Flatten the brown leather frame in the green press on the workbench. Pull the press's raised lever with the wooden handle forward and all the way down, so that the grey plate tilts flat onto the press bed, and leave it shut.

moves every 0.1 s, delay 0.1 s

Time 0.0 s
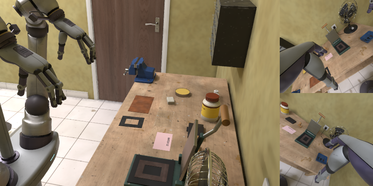C528 R430589408500600500596500472106t516488636i528615637m505616638r482616634 L438588482501600500404501527106t517512636i528385637m505384638r482384634

hold
R506500501500500499500t500506501i499494501m500494500r501494500
R516501502499500498500t500511501i499489501m500488500r501488500
R527502503499500496500t500512501i499488500m500488500r501488500
R535502504499500494500t500512500i499490500m500488500r501489500
R542502505498500493500t500511500i499490500m500488500r501489500
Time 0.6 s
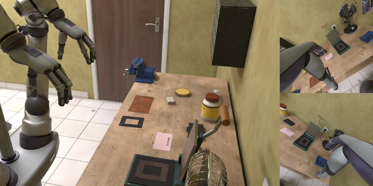C528 R441589409506600499596494472083t517502637i527601638m505602638r484602634 L438588482501600500404501527106t517512636i528385637m505384638r482384634

R547503506498499491500t500503500i500500499m500499500r501494500
R550504507498499489500t500511500i500493500m500497500r501494500
R551504507497500488500t500501500i500499500m500497500r500498500
R550504507497500488500t500503500i499494500m500495500r500497500
R550504506497499487500t500506500i500496500m500498500
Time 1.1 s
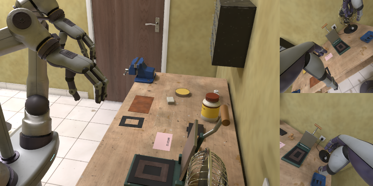C528 R469591412524597494593476474067t517510637i526594638m506594638r484594634 L438588482501600500404501527106t517512636i528385637m505384638r482384634

R550504506497499486500t501522497i499487499m500494499
R550505506497500486500t500504500i500497500m500497500
R551505506497500486500t500492500i500503500m500499500
R551506506497499486500m500502500
R551507505497499485500
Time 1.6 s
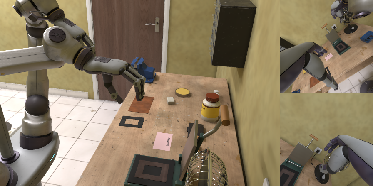C528 R498593414546588488585452477061t517513637i526591638m506591638r484593634 L438588482501600500404501527106t517512636i528385637m505384638r482384634

R550507505497499485500
R550508505497499486500
R550509504497499487500
R550511503497499487500
R550512503497499487500
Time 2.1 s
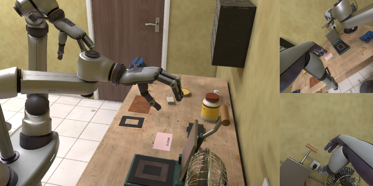C528 R526597415566573483571432482064t517511637i526592638m505592638r484593634 L438588482501600500404501527106t517512636i528385637m506384638r482384634

R551515501498499487500
R549516499498499488500
R547518498498499489500
R543519497498500490500
R537519495498500492500
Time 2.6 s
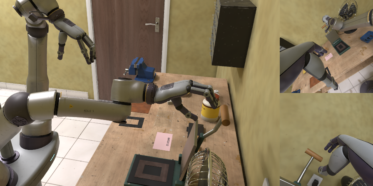C528 R553606414579559481557419486064t517511637i526592638m505592638r484592634 L438588482501600500404501527106t517512636i528385637m506384638r482384634

R532517495499499493500
R526515495
R521513496500500498500
R515508498
R511507498
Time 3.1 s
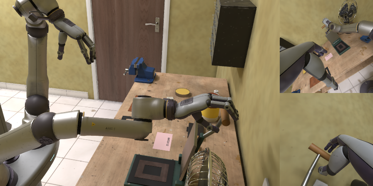C528 R565613412582554480552416488064t517511637i526592638m506592638r484592634 L438588482501600500404501527106t517512636i528385637m506384638r482384634

R505503498500500499500
hold
hold
hold
R502500499t500505500i500497500m500497500r500497500
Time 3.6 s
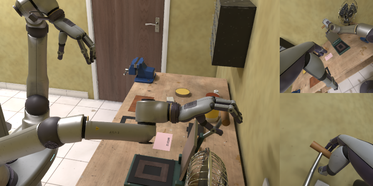C528 R567615411582553480552415488064t517511637i526592638m505592638r484592634 L438588482501600500404501527106t517512636i528385637m506384638r482384634

R503501498t500510500i499491500m500491500r501491500
R503502497t500513500i499488500m500488500r501488500
R502501497t500511500i499488500m500488500r501488500
Rt500510500i499488500m500488500r501487500
Rt500509500i499488500m500488500r501487500
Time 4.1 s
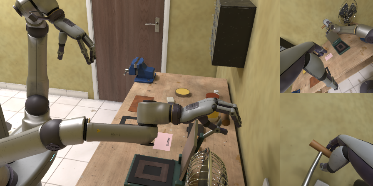C528 R569615410582553480552415488034t517526637i525576638m505576638r486577634 L438588482501600500404501527106t517512636i528385637m506384638r482384634

Rt500510500i499488500m500488500r501488500
Rt500510500i499494500m500495500r501494500
Rt500504500i500496500m500496500r500497500
Rt500504500i500499500
Rt500506498i500494498m500498499r500495500
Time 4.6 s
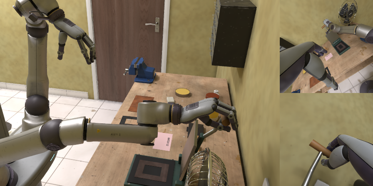C528 R569615410582553480552415488013t517537637i524566638m506566638r487566634 L438588482501600500404501527106t517512636i528385637m505384638r482384634

R499499501t502518493i499487495m500495497
R497499501500500501500t503530486i498480492m500491496
R493497502500500502500t504530483i498478490m500490495
R489496503500500502500t503523487i498479490m500494497
R482493504501500503500t503522488i498477489m500494497r500498500
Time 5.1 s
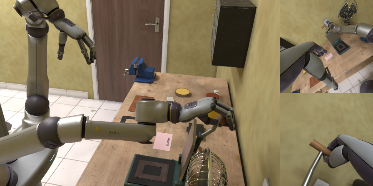C528 R566614411581555480553416487000t518552631i523561637m505557634r487561634 L438588482501600500404501527106t517512636i528385637m506384638r482384634

R476491506501500505500m500495498
R468490507501500507500t504522488m500494498r500497500
R461490509501500509500t504523488
R454492510502500510500i498478490
R452494511502500511500t504524487
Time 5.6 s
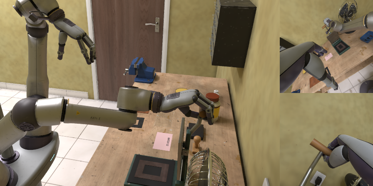C528 R548611415574565483563424484000t517552632i523559636m506556634r488558634 L438588482500600500404500527106t517512636i528385637m506384638r482384634

R450497511502500511500i498478490m500495498r500499500
R450500511502500511500t505525487
R450503511502501512500t505526486m500494498
R451505510502501512500t505527485m500494497r500499500
R452509510502500511500t505528485i498478490r500499500
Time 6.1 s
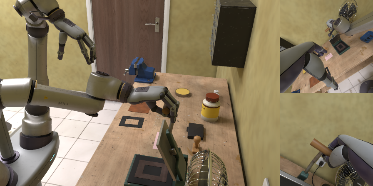C528 R523615421561578486576437482000t517551632i523558637m505555635r488557634 L438588482500600500404500527106t517512636i528385637m505384638r482384634

R453511510502500511500i498478489
R454514510503501512500m500494497r500499500
R455517509503501512500t505529484
R457518509502500512500i498477489m500494497
R459522509502500512500
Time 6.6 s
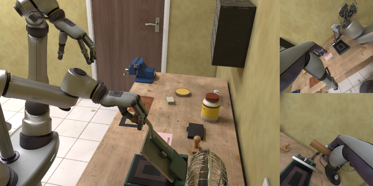C528 R498626427545589489586454479000t517550633i523558637m506554635r488555634 L439588482500600500404500527106t517512636i528385637m505384638r482384634

R462526508502500511500
R464530508502499511500i498476488
R467533507503499511500
R471536507503500511500
R474537506502500511500
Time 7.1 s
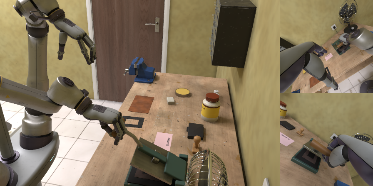C528 R478648432525597494594474477000t518551633i523560638m506554635r488555634 L439588482501600500404500527106t517512636i528385637m505384638r482384634

R478536505502499510500
R483531504502499509500
R487526504502499507500
R490520503501500505500
R492515502501499504500
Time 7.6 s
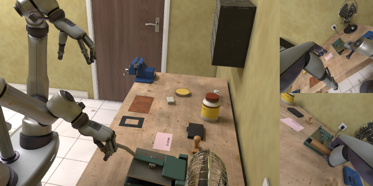C528 R470666434511599497596489476000t518553632i523561638m506554635r488555634 L439588482501600500404501527106t517512636i528385637m506384638r482384634

R494510502501499503500
R495506502501499502500
R495504502500499501500
R496503502500499501500
R496503502500499501500
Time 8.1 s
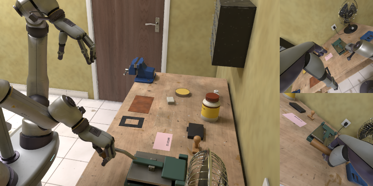C528 R468671434507600498597493476000t518553632i523562638m505554635r488555634 L439588482501600500404501527106t517512636i528385637m506384638r482384634

R496503502500499501500
R496503502
R496503502501499501500
R496503502i498473487r500499500
R496503502
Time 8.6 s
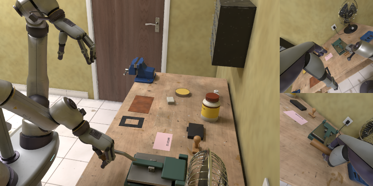C528 R468673434504600499597496476000t518554632i523562638m505554635r488555634 L439588482501600500404501527106t517512636i528385637m505384638r482384634

R496503502500499500500
R496503502500499501500
R496503502
R497504502
R496505502
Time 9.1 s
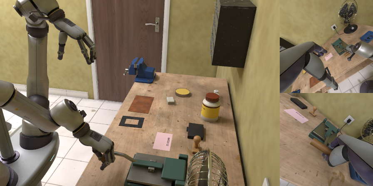C528 R467676435503600499597497476000t518554632i523562638m505554635r488554634 L438588482501600500404501527106t517512636i528385637m506384638r482384634

R496505502
Ri498472487m500494496
hold
hold
R498508501t502513494i499485495m500497499
R499509501t500499500i500499500m500500501
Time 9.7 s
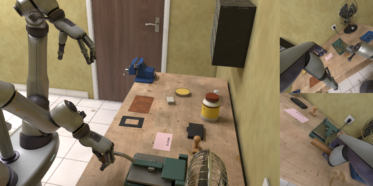C528 R467676435503600500597497476000t518555632i523562638m506554635r488554634 L438588482501600500404501527106t517512636i528385637m506384638r482384634

R501504500i500501500m500501500r500501500
R502500500t500499499i500502499m500501499r500502500
R502494500t500499499i500502499m500502499r500503500
R502486500t499490502i500505499m500509501r499511500
R501475500t498480504i501509500m500514502r499516500
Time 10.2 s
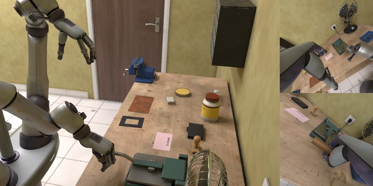C528 R467677435503600499597497477000t519553631i524565638m506556635r488556634 L438588482501600500404501527106t517512636i528385637m505384638r482384634

R500465500t498472505i501513500m500519503r498520500
R499456500t499468502i501516500m500518501r498518500
R499450501t500472501i502518500m500519499r498519500
R499449501t500481500i502517500m500520500r498517500
R499453501t500486500i502516500m500519500r498517500
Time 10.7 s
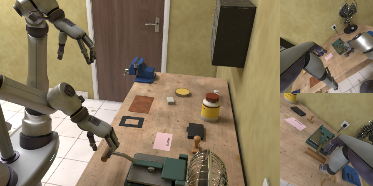C528 R467656435504600500597496477054t517514637i526585638m505584638r485584634 L438588482501600500404501527106t517512636i528385637m506384638r482384634

R499461500t500487500i502516500m500516500r498518499
R499470500t500485500i502516500m500516500r499516499
R499483500t500487499i501510500m500514500r499515500
Ri501508499
R501500500
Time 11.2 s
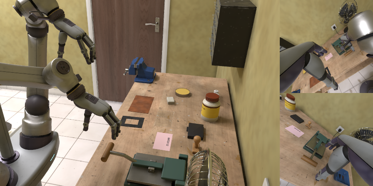C528 R467637435503600500597497477105t516490636i528611638m506612638r483611634 L438588482501600500404501527106t517512636i528385637m505384638r482384634

hold
hold
hold
R500500500
hold
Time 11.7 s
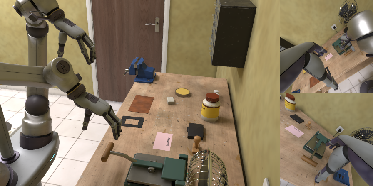C528 R467637435503600499597497477106t516488636i528615637m506616638r482616634 L438588482501600500404501527106t517512636i528385637m506384638r482384634

hold
hold
hold
hold
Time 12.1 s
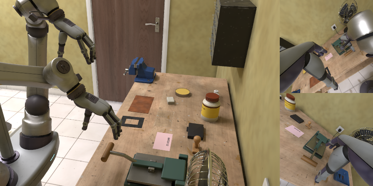C528 R467637435503600499597497477106t516488636i528615637m506616638r482616634 L438588482501600500404501527106t517512636i528385637m506384638r482384634

hold
hold
hold
hold
hold
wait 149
done
